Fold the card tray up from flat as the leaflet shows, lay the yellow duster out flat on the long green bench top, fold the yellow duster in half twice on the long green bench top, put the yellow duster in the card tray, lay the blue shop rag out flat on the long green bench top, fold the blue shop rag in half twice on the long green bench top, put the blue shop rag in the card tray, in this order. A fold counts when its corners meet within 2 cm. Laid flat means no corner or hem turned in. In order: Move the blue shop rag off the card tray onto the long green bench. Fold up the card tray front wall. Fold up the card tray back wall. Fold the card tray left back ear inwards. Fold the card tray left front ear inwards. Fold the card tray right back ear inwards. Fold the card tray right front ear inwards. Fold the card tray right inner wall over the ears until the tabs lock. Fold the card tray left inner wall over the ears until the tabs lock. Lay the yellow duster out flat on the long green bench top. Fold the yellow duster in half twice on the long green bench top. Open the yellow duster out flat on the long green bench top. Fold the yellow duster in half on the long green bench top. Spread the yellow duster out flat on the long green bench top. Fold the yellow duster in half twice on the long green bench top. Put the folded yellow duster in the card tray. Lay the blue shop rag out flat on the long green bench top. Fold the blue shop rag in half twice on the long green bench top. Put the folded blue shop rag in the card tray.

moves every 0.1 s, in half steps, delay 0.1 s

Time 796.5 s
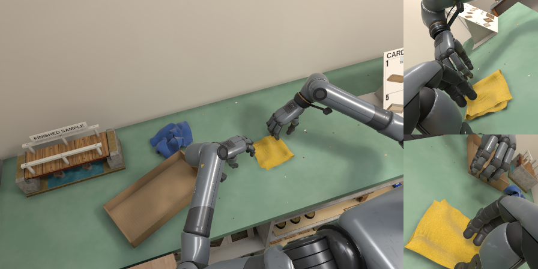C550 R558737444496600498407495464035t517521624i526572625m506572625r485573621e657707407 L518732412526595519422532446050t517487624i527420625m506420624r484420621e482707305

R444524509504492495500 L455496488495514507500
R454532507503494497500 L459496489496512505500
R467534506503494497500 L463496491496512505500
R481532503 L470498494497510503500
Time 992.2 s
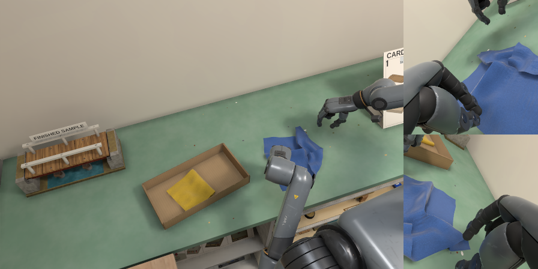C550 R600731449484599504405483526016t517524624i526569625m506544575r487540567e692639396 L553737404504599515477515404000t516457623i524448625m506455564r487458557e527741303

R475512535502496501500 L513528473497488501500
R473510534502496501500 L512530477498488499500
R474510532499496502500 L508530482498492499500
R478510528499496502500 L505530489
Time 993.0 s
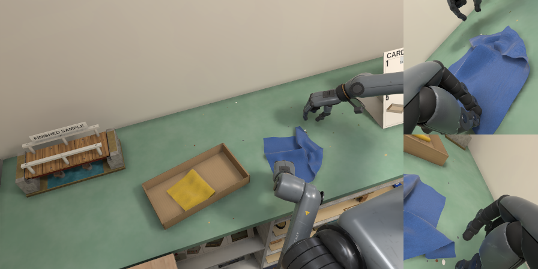C550 R591735461483598504404482520016t517524624i526569625m506544575r487540567e682648407 L556748398502599513486514402000t516457623i524448625m506455563r486457556e531741290

L500500500
hold
R498500499 L499498502
R494502500499500497500 L497488507501502498500
R490502498 L493476517503504497500
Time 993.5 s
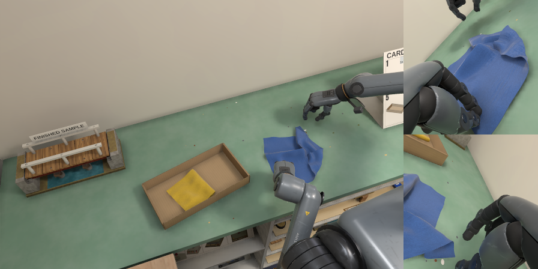C550 R591735461483598504404482520016t517524624i526569625m506544575r487540567e682648407 L556748398502599513486514402000t516457623i524448625m506455563r486457556e531741289

R482504497498502495500 L489468532504506495500
R477508497499502493500 L486466544506508492500
R476508496499502493500 L482476553506506490500
R478508495499504493500 L483488558506504490500
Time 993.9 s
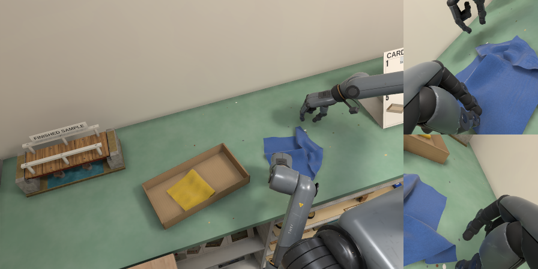C550 R587736461486599503403486521016t517524624i526569625m506544575r487540567e678646409 L554742404506598516483517403000t516457623i524448625m506455563r486457556e529741297

R478508495498502495500 L484494560506502490500
R478508495498502495500e460480512 L484496560506502490500e501498544
R478508495499502493500 L483496562506502490500
R476506496499502493500 L484496560506502490500
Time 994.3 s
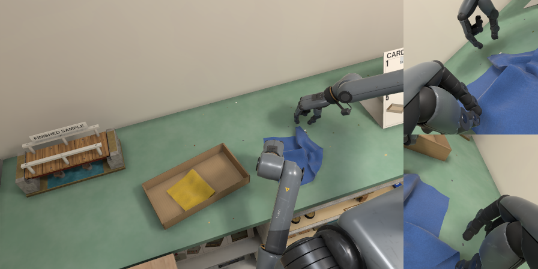C550 R583738459491600501403491523016t517524624i526569625m506544575r487540567e670642412 L550740417515597520482522404000t516457623i524448625m506455563r486457556e528741307

R478510495499502493500 L482496560507502488500e484490539
R480512496499502493500 L484498560507502488500e465484537
R482514497500502496500 L481498561506502490500
R486518498499502497500 L482498560506502490500
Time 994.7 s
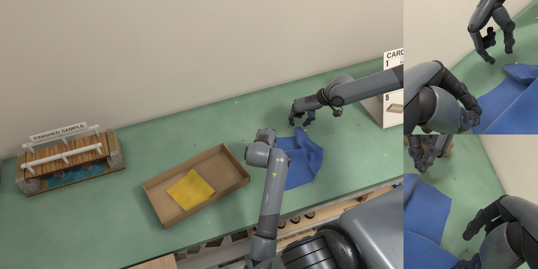C550 R578740459496600500403496524016t517524624i526569625m506544575r487540567e661638413 L547739431523594524482528406000t516457623i524448625m506455563r486457556e524738316

R490520498 L487504557508500490500
R494522498 L495514554508500492500
R496522498501500498500 L503528540
R498518499 L511538526
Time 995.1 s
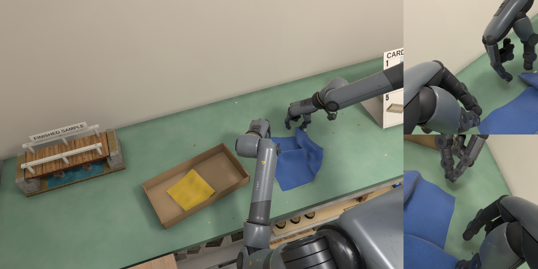C550 R576744458497600499403498525016t517524624i526569625m506544575r487540567e656639415 L545741443530591527483533407000t516457623i524448625m506455563r486457556e522736325

R498514499 L512536514500500500500e498498504
R498510499 L510526508
L505514504
hold
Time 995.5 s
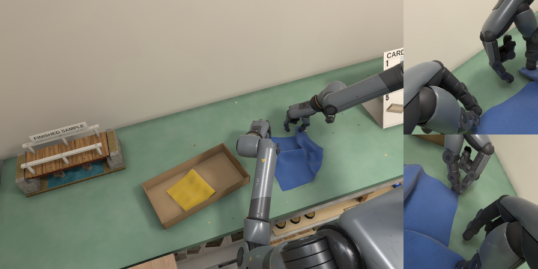C550 R575748458498600499403498525016t517524624i526569625m506544575r487540567e653640415 L547748448531591527483534407000t516457623i524448625m506455563r486457556e522735327

hold
R501500498
hold
R500502500
R500506500
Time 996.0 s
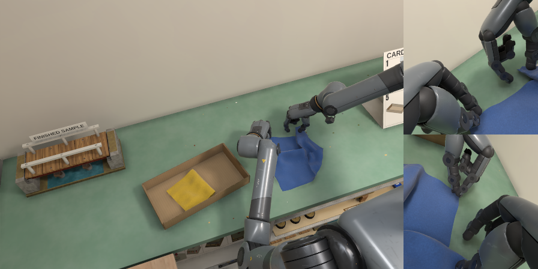C550 R575748458498600500403498525016t517524624i526569625m506544575r487540567e653640415 L547748448531591528483534407000t516457623i524448625m506455563r486457556e523735327

R500510500
R500510500
R500506500
R500504500
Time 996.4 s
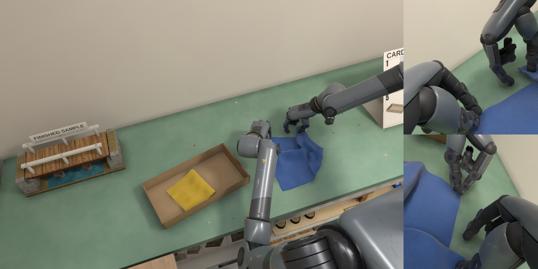C550 R575750458498600499403498525016t517524624i526569625m506544575r487540567e653641416 L547748448531591528483534407000t516457623i524448625m506455563r486457556e523735327

hold
hold
R502504501
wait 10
Rt500501500
hold
hold
R500504500499500497500
hold
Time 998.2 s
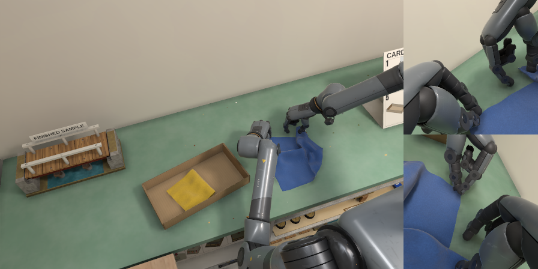C550 R575750458499600499403499525016t517524624i526569625m506544575r487540567e652641416 L547748448530591528483534407000t516457623i524448625m506455563r486457556e523735327

R500504500499500497500
hold
hold
R502502501 L500502500
Rt501500500 L500504500
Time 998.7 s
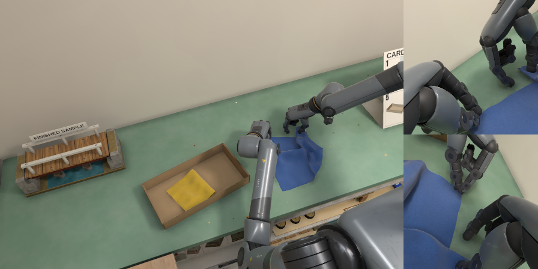C550 R575750458501600499403501525016t516524624i526569625m506544575r487540567e652641416 L547748448531591528483534407000t516457623i524448625m506455563r486457556e523735327

L500506500
R500502500 L500506500
hold
hold
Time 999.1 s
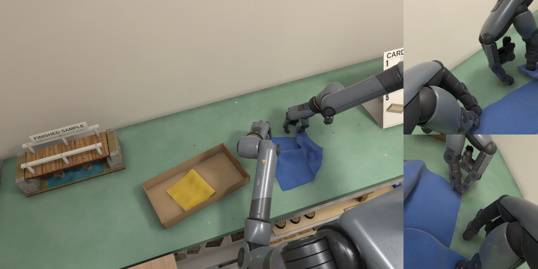C550 R575750458500600499403501525016t517524623i526569625m506544575r487540567e652641416 L547749448530591528483534407000t516457623i524448625m506455563r486457556e523735326

L499500502
hold
L500500500
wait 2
R500502500501500503500
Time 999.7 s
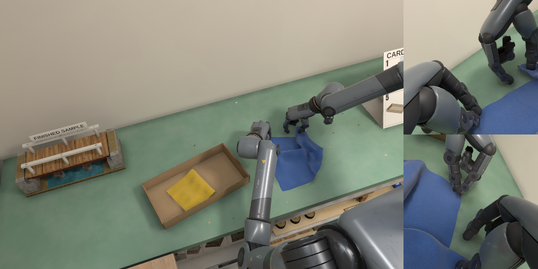C550 R575750458501600499403501525016t517524623i526569625m506544575r487540567e652641416 L547749448531591528483534407000t516457623i524448625m506455563r486457556e523735326

R503502499502500512500t500499500
R504502500504500517500 L499502502
R509502504504500512500 L497502503
R511504509 L493502506t502492498
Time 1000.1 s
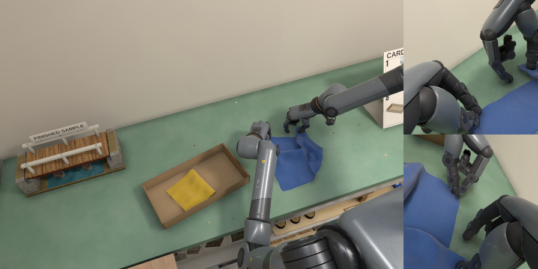C550 R575750458494600500403494525016t517523623i526569625m506544575r487540567e655643416 L547750448531591528483534407000t516457623i524448625m506455563r486457556e523735326

R511504511 L489504506
R512504512t499499501 L490504504
R512502512 L491504505
R513502510t499498501 L491504505
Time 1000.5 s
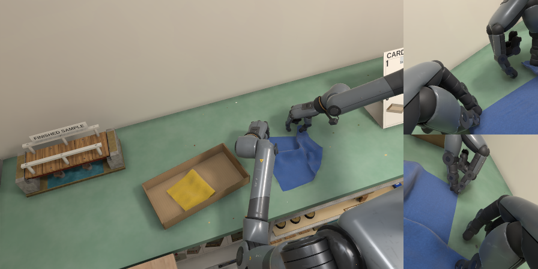C550 R577749460492600501403492525015t518525623i526569625m506544575r487540567e660646416 L545750449531591528483534407000t516456623i524447625m506455563r486457556e522735327

R513504510 L491504505
R512504512 L491502507
R512502512 L491502507
R512502512t499497500 L491504505
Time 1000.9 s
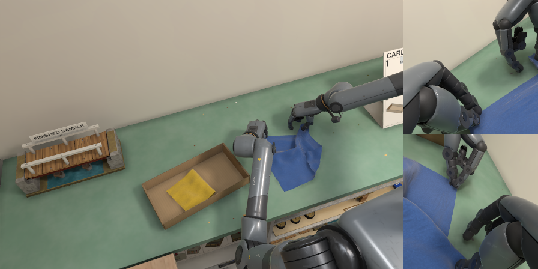C550 R580749462492600501404492525015t517525624i526569625m506544575r487540567e664649416 L543750450531591528483534407000t516456623i524447625m506455563r486457556e521734328

R512502512 L491502505
R511502511 L490502504
R511502511 L489502506
R511502511 L491502505
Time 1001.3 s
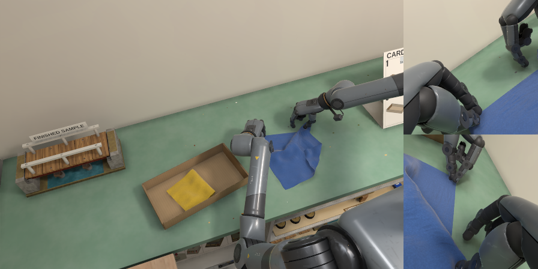C550 R582749464492600501404492525016t517524624i526569625m506544575r487540567e667651415 L541750451531591528483534407000t516456623i524447625m506455563r486457556e520733329

hold
L497502501
hold
R500502500
hold
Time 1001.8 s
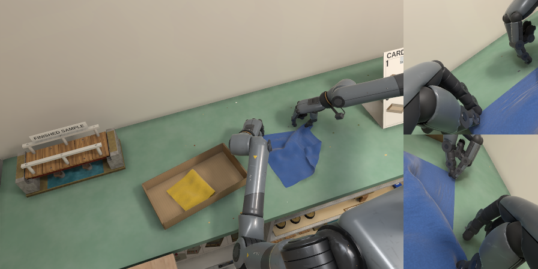C550 R584749466492600501404492525016t517524624i526569625m506544575r487540567e668652415 L540750451531591528483534407000t516456623i524447625m506455563r486457556e519733329

Rt499498500
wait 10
Rt500498501
hold
hold
hold
hold
hold
Rt500499500
hold
hold
hold
Rt500498500
Rt500498499
hold
hold
hold
hold
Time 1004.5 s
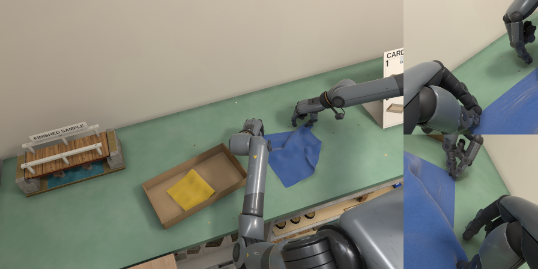C550 R584749466492600501404492525017t517523623i526569625m506544575r487540567e668652415 L540750451531591528483534407000t516456623i524447625m506455563r486457556e519733329

Rt500499501
hold
hold
hold
hold
hold
Rt500499501
hold
hold
Rt500499500
hold
hold
Rt500499500
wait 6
Rt500499499
hold
hold
hold
hold
Rt500500501
hold
hold
hold
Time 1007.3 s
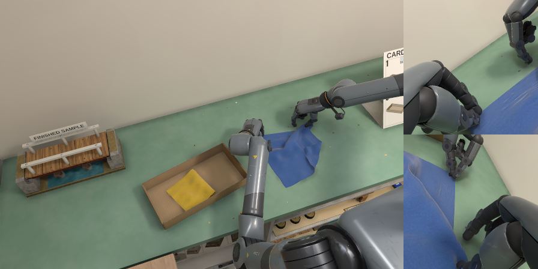C550 R584749465492600501404492525016t517523623i526569625m506544575r487540567e668652415 L540750451531591528483534407000t516456623i524447625m506455563r486457556e519733329

hold
hold
hold
hold
hold
Rt500499500
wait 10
Re507508499
Re517518496
Re521526496
Re521530496
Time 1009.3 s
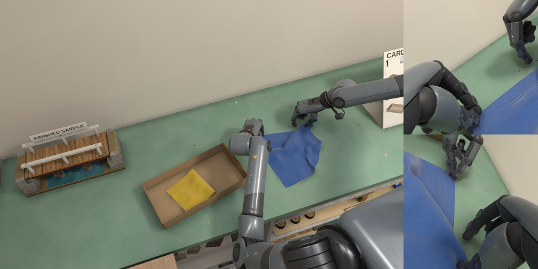C550 R584749465492600501404492525016t517523623i526569625m506544575r487540567e670654415 L540750451531591528483534407000t516456623i524447625m506455563r486457556e519733329

R501502503500506500500e518518494
R502502505502512501500
R502500505501520503500e506490496 Lt502492498
R502500505501526503500t499499501e518506492
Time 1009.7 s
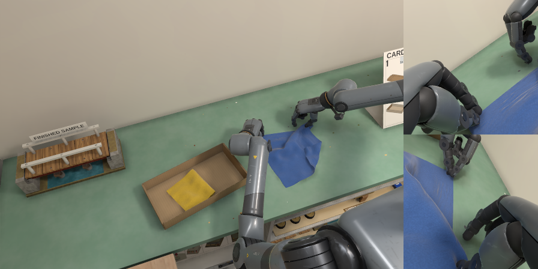C550 R584749466492600502405492529016t517524623i526569625m506544575r487540567e673657414 L540750451530591528483534407000t516456623i524447625m506455563r486457556e519733329

R501500503501528503500
R501500503501530503500 Li499509496
R502500505501530503500 Lt502492497
R503502508500530500500t500499500
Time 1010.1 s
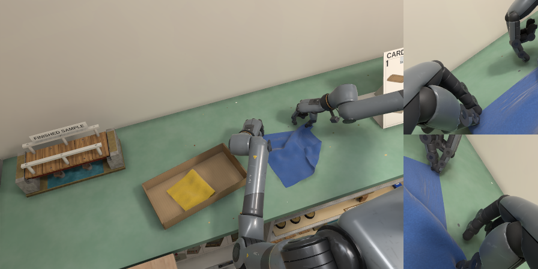C550 R584749466492600504413491548016t516523624i526569625m506544575r487540567e678662412 L540750451530591528483534407000t516455624i524447625m506455563r486457556e519733329

R503502508499530497500 Li499510497
R501502507495528496500t500499499
R501504507495526496500
R502504505496524494500t501500499
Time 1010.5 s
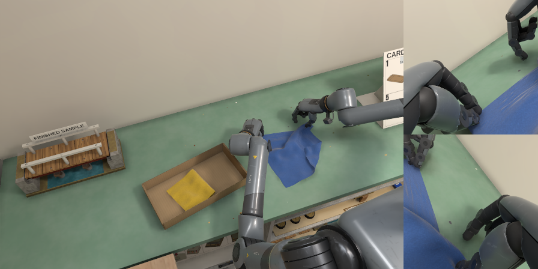C550 R585749468494600504425493566017t516523624i526569625m506544575r487540567e680668411 L540750451530591528483534407000t516455623i524447626m506455563r486457556e519733329

R503502503496520494500
R501502503497514497500
R501500503498508499500
R499500502500504500500t500500501
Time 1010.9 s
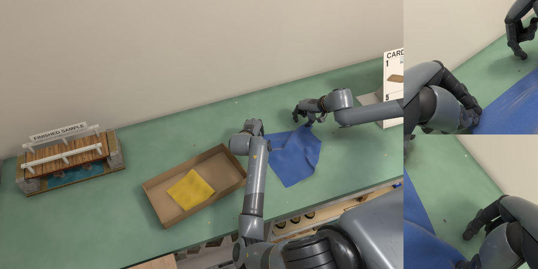C550 R586750468498600501436498576016t517523623i526569625m506544575r487540567e678670412 L540750451530591528483534407000t516455623i524447626m506455563r486457556e519733329

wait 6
Rt499501500
hold
hold
Rt500500499
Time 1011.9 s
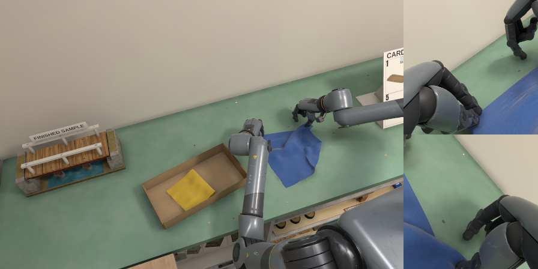C550 R586750468498600501437498578016t516524623i526569625m506544575r487540567e678670412 L540750451531591528483534407000t516455623i524447625m506455563r486457556e519733329

hold
hold
hold
R500500500
hold
hold
Rt500500501
hold
hold
hold
hold
Rt501499500
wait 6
Rt500499500
hold
hold
hold
hold
Rt499499500
R498502506 L498502504
R494502515502500501500 L497502507
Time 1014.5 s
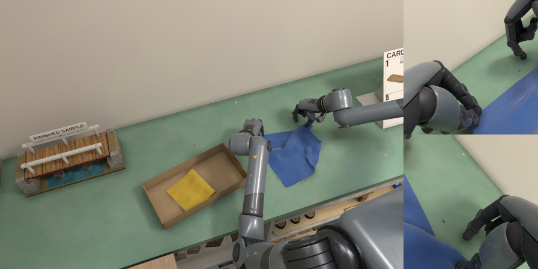C550 R586750469498600501437498578016t517523624i526569625m506544575r487540567e678670412 L540750451531591528483534407000t516455623i524447625m506455563r486457556e519733329

R489502521 L494502510
R488502523501500503500 L493502512
R488502523503500503500 L493502512
R489502521t500501500 L494502510
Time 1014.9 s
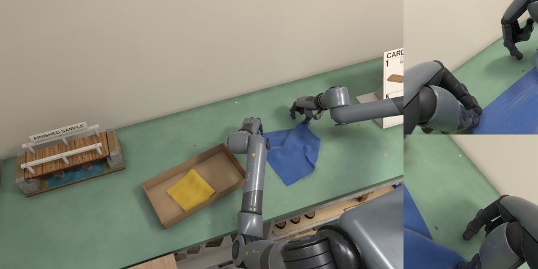C550 R584750473497600502437496578018t516522624i526569625m506544575r487540567e676671413 L539750453531591528483534407000t516455623i524447625m506455563r486457556e519732331

R489502521504500502500 L494502510
R488502523504500502500 L494502510
R488504523t501501499 L494502510
R488504523503500503500 L494502510
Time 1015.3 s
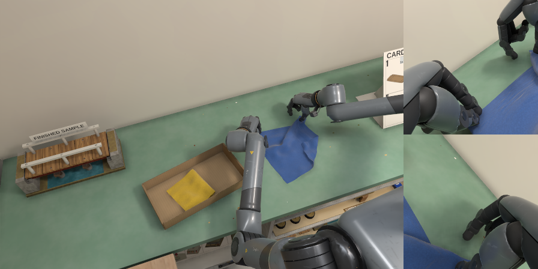C550 R581749478496600504437494577017t516523624i526569625m506544575r487540567e673672414 L538750455531591528483534407000t516455623i524447625m506455563r486457556e518731333

R489502521t501502500 L493502512
R489502521504500502500 L493502512
R490502518 L494502508
hold
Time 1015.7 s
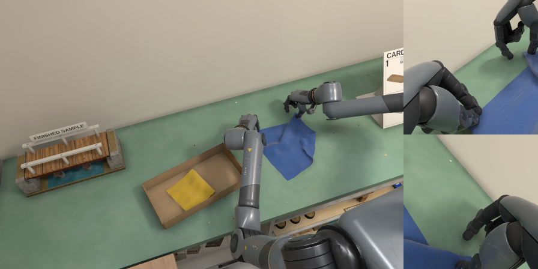C550 R579749482495600506437492577016t517524623i526569625m506544575r487540567e670674416 L536750458531591528483534407000t516455623i524447625m506455563r486457556e518730335

hold
Rt499500500
R499504502
hold
hold
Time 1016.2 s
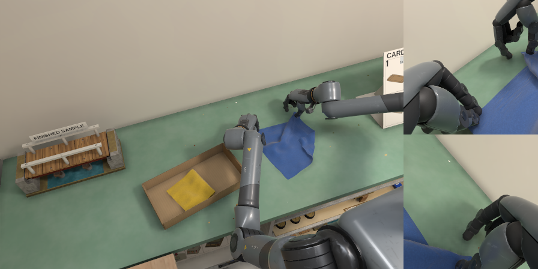C550 R579749483494600507437491577016t517524623i526569625m506544575r487540567e669674416 L536750458530591528483534407000t515455623i524447625m506455563r486457556e518730335

Rt500499500
hold
hold
hold
hold
hold
hold
hold
Rt500499501
hold
hold
hold
Rt500499500
hold
hold
hold
hold
hold
hold
hold
hold
hold
hold
hold
Rt500498500
hold
hold
hold
Rt500499500
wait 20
Rt499498501
hold
hold
hold
hold
hold
Rt500498500
hold
hold
hold
hold
Rt500499500
hold
hold
hold
hold
Rt500498500
hold
hold
hold
hold
hold
R502492501t500499500 L499494502
R503480499 L499484502
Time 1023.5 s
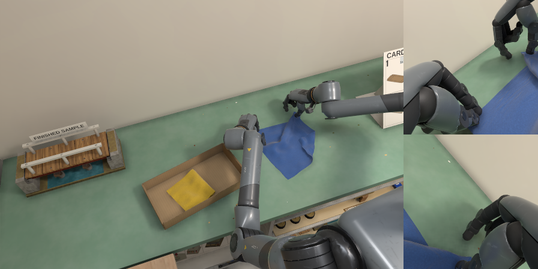C550 R578749483494600507437491577016t517523623i526569625m506544575r487540567e669674416 L536750458531591528483534407000t515455623i524447625m506455563r486457556e518730335

R502464494499496502500 L504476502502506501500
R504458484500490500500t500501500 L510474502503512503500
R509466473500482500500 L514482502505516504500
R512482462498476499500 L516492502504520506500t502499499i500504498m500500501r500500501
